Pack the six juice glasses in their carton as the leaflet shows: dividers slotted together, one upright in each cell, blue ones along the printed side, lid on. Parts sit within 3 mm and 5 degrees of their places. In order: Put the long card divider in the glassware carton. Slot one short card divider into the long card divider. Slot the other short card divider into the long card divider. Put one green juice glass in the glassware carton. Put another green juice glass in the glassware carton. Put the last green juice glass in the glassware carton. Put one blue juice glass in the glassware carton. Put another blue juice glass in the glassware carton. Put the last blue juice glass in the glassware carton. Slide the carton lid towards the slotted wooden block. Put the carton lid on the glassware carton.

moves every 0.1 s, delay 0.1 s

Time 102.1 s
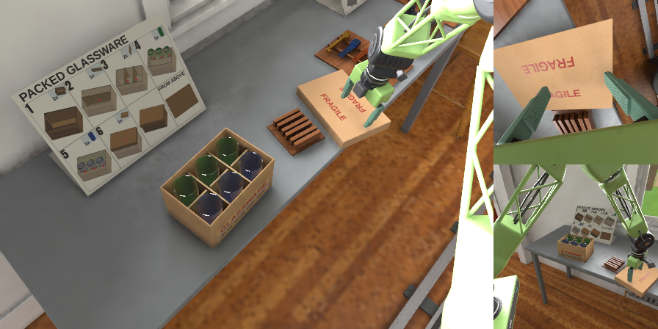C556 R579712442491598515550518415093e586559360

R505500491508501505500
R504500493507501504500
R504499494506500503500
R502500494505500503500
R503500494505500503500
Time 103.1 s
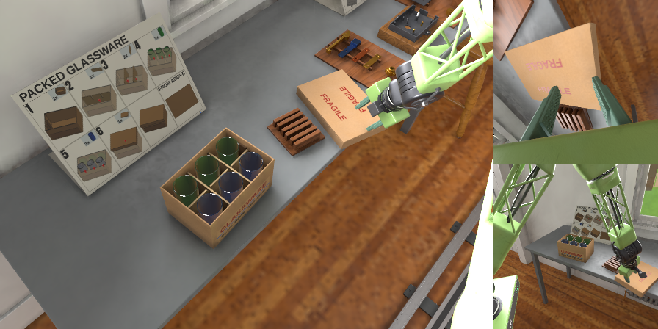C556 R583712435480591537544542421056e593554353

R503499494506500503500
R503499493507500504500
R504499492508501505500
R506499489510501506500
R508498487512501507500
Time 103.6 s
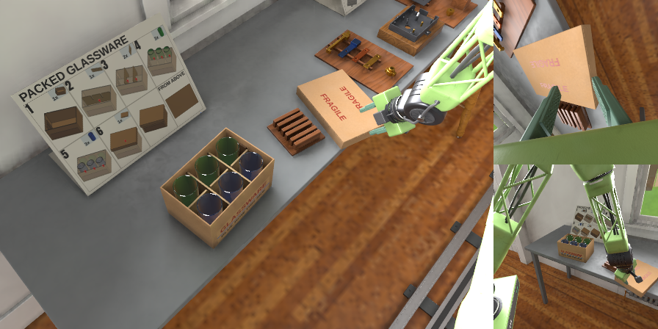C556 R584711431475585546541553426056e597553352

R508498486514501508500
R507500488516501509500
R506503491517501509500
R503506495517500509500
R500508499517500509500
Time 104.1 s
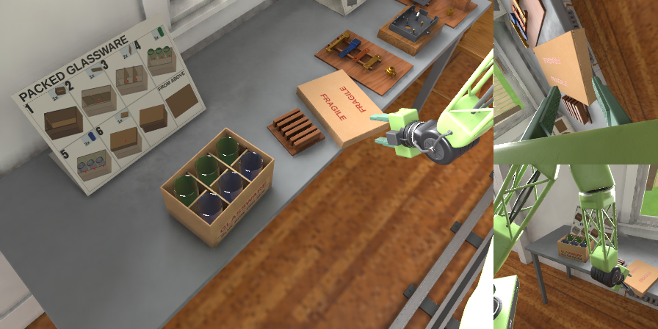C556 R589711424465564568530577443056e607557356

R499510502517500509500
R497512504517500509500
R497513504517499510500
R497513504517499510500
R498512504517500510500
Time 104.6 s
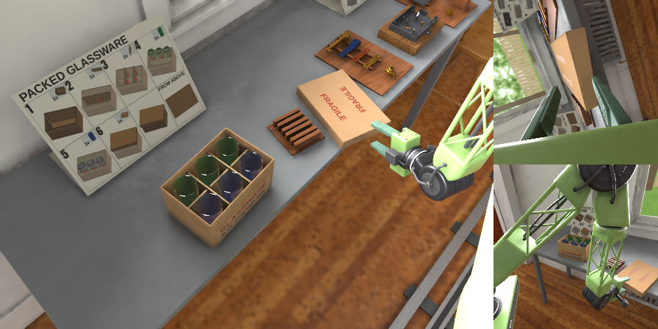C556 R588716425457534584516594470056e616578375

R496511503516499509500
R497511502515499508500
R497508502512499507500
R497506501508499505500
R498503500504500503500
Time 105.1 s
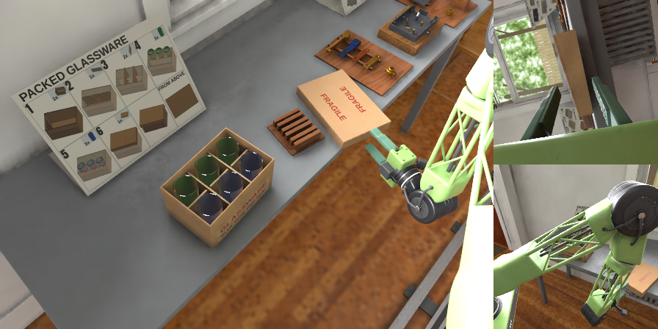C556 R588721427454505589503600496056e622605393

hold
R499500500
hold
hold
R497500505
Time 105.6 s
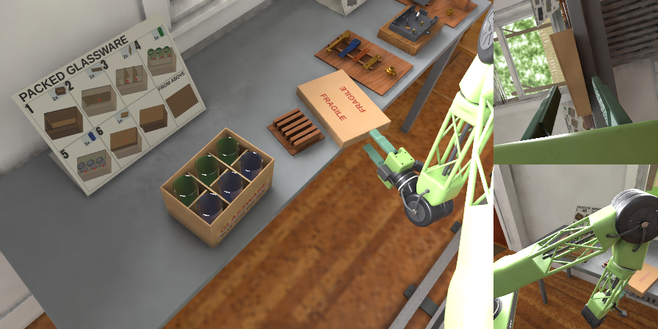C556 R587722427454500589500600500056e622609395

R495500510501499500500
R494500511
R495500509500500501464
R496500506
R499500503500500500500
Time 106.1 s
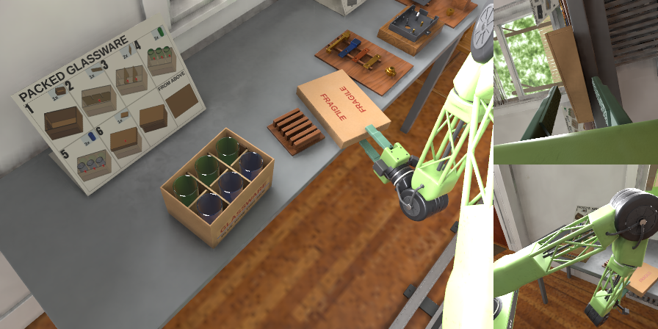C556 R585722431454499589500600500056e619608395

R500500501
hold
hold
R500499500
R500495500
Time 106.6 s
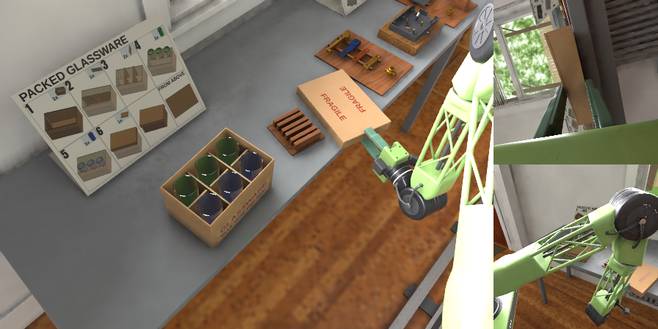C556 R585722432454499589500600500034e618608396

R500488500
R500477500
R500467500
R500463499
R500464499
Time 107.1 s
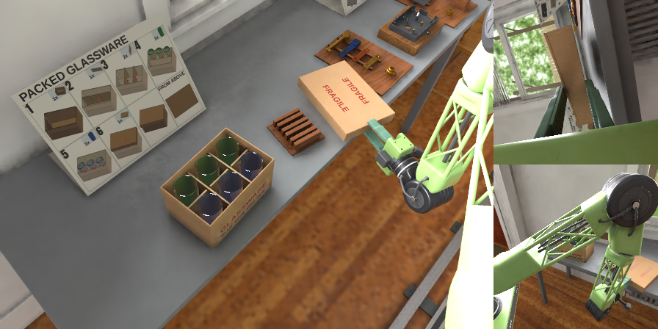C556 R585711432454500589500600500033e617598390

R500473500
R500483500
R500493501
hold
hold
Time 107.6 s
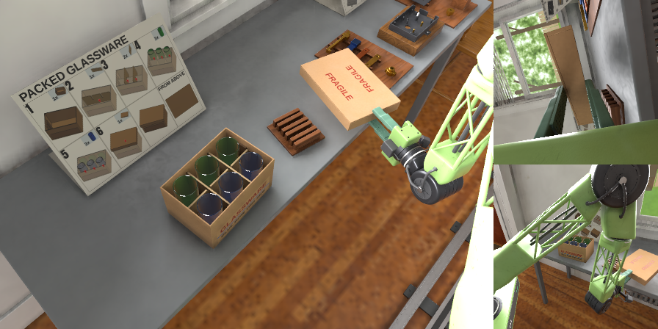C556 R585700432454500589500600500033e615585381

hold
R500493500
R498485500501499500500
R493474497501496500500
R486468496500492500500
R478470493500487500500
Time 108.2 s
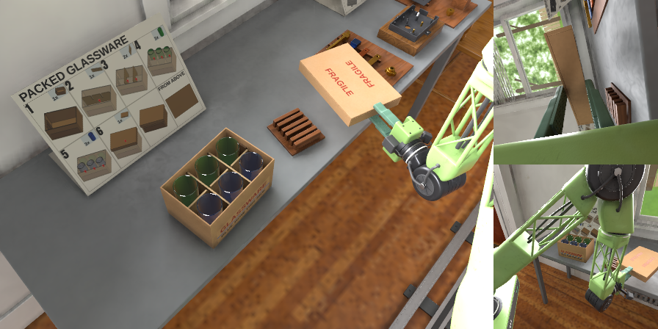C556 R583695431451499587500600501033e614579377

R471480492500483501500
R468491491500481501500
R467496490500480501500
R468499489500480500500
R468501489500480501500
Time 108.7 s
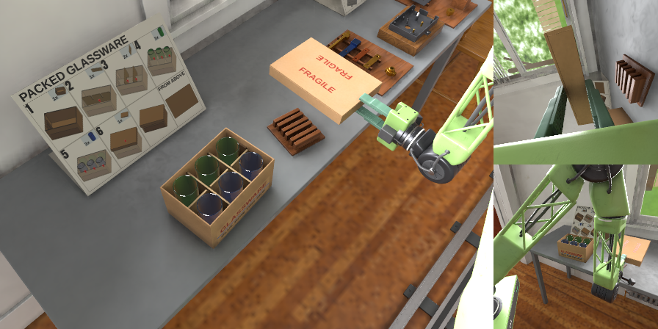C556 R569685427428499569499600500033e612571369

R469501488501480501500
R469501489501480501500
R469500488500480501500
R469501488500480501500
R470501488500480500500
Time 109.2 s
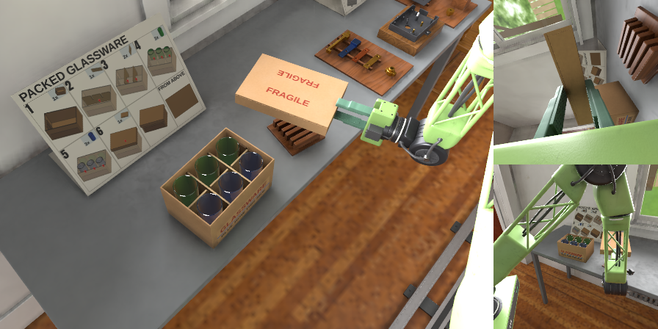C556 R553685422409498542498600500033e606573373

R471501488500480500500
R471501487500480501500
R472501488500480501500
R472500488500481501500
R473500488500481501500
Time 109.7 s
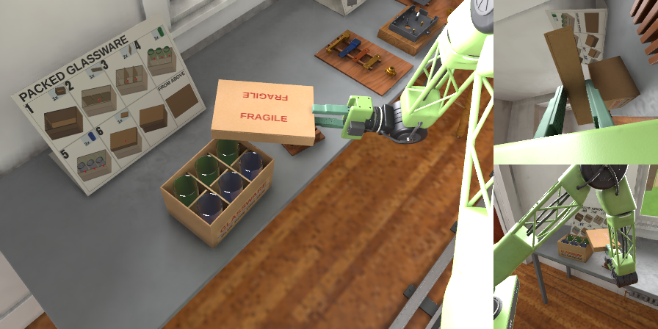C556 R536686415400497503497600499033e597577377

R473501488500481501500
R473500488500480501500
R474500488500480501500
R474501489500481501500
R475500488500481501500
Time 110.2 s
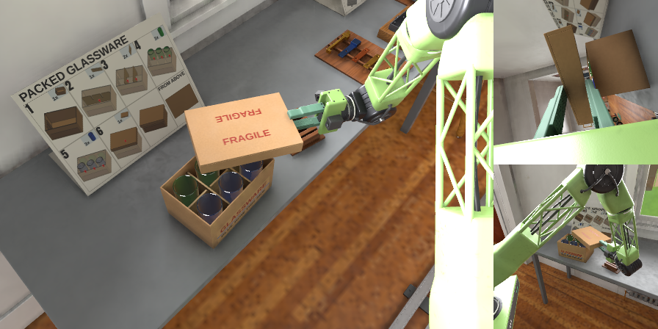C556 R523685409405497470497600498033e583582382

R475500488500481501500
R475500489500481501500
R476501490500481501500
R478500490500482500500
R481500491500484500500
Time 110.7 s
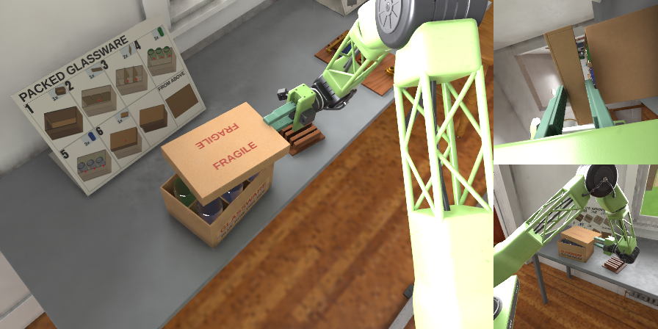C556 R508686402423496436497600497033e566589385

R486499494500488501500
R491501497499493501500
R496500498
hold
R500499500500500500500
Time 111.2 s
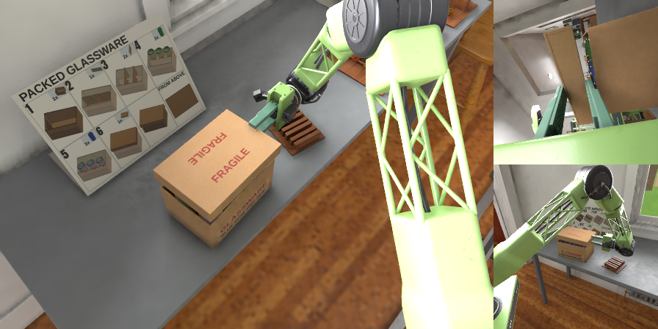C556 R502686399437495423497600496033e556593386

hold
hold
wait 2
R501504499
R500508498
R499510497500499500500
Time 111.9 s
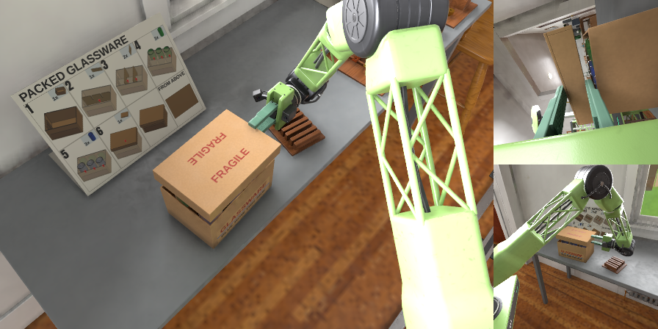C556 R502686399437495423497600497033e556593386

R498511497
R498513498
R499515499
R499515499502500499500
R499514499503500498500
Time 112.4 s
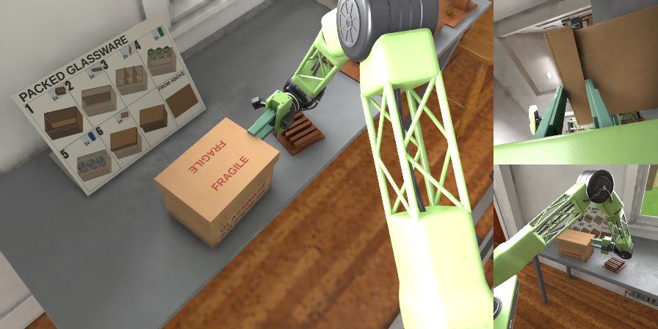C556 R501692398437496422497600497033e554597388

R500512499502500498500
R500510500
hold
hold
hold
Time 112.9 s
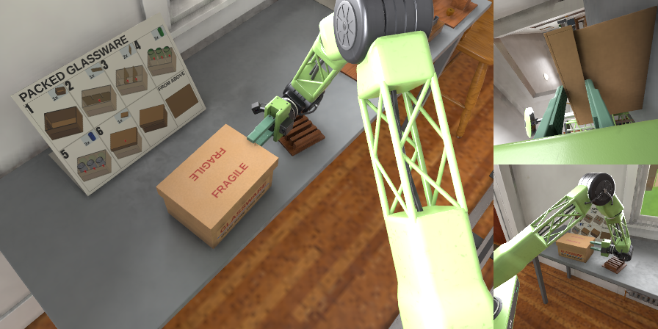C556 R501698398437499422499600499033e554599390

R500502500501500500514
R500502500501500500509
hold
hold
R501500501
R504500505
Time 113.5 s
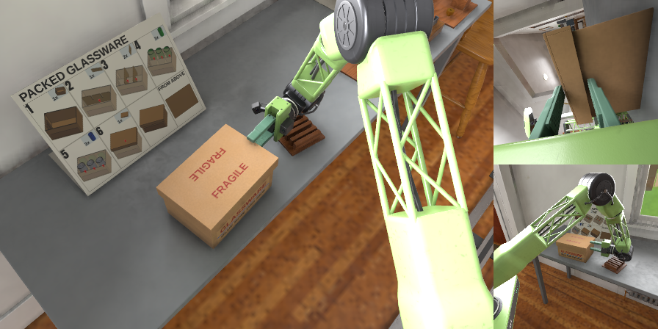C556 R501699398437500422499600500041e554599390

R509498511500500499500
R513495517501500499500
R514486518503500498540
R512474515505500496540
R510466511507500494540
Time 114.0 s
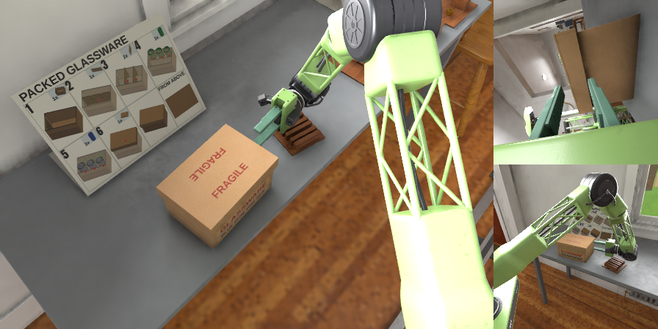C556 R506696404437502422501600502043e559599390

R508467510507500494540
R506474509506500496538
R505482506504500497500
R502490503
R500496501
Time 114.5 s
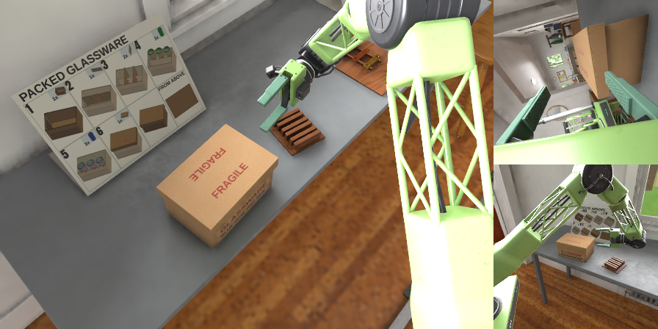C556 R510681409438516423510599513104e563585382

R500499500500500500500
hold
hold
hold
hold
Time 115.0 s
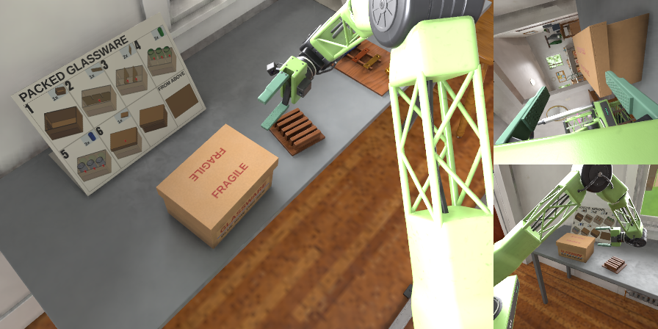C556 R511680409438517423511599513104e563584381

hold
hold
hold
hold
hold
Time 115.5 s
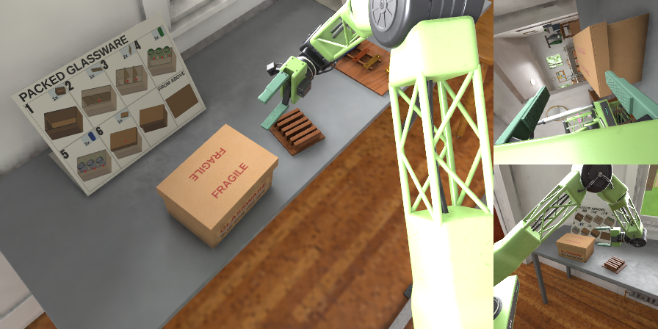C556 R511680409438517423511599513104e563584381

done
